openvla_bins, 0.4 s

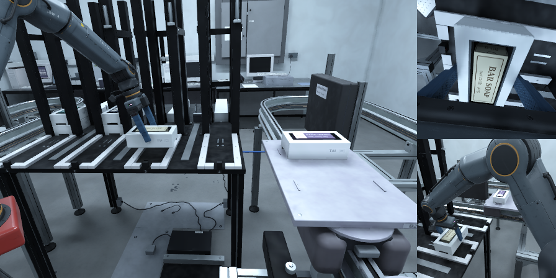R -246 -23 995, 34 88 34, 6 -38 92, 110. Camera 445, -3 -93 -38

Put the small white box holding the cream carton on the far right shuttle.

143 99 105 128 128 128 198
